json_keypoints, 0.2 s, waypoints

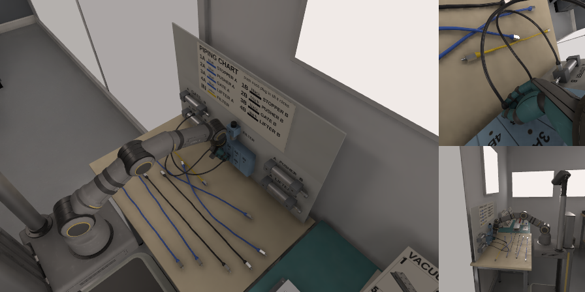R 640 -38 75, 36 -46 -81, -3 86 -50, 8, tips 11 29 104, 19 49 105, 4 50 105. Base. Camera 106 -616 1058, 43 49 -75, 76 -65 1
{"arm": {"points": [597.3, 16.6, 173.1, 640.6, -50.6, 82.5, 639.8, -26.3, 68.4], "thumb": [11.4, 28.9, 104.5], "index": [19.0, 49.0, 105.0], "middle": [4.3, 50.2, 105.3]}, "base": [0.0, 0.0, 0.000]}

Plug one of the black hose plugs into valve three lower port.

{"arm": {"points": [595.7, 18.6, 175.7, 639.0, -49.2, 85.4, 638.0, -23.6, 70.6], "thumb": [11.4, 27.9, 104.5], "index": [18.9, 50.6, 105.1], "middle": [4.9, 51.8, 105.4]}, "base": [0.1, -0.1, 0.000]}
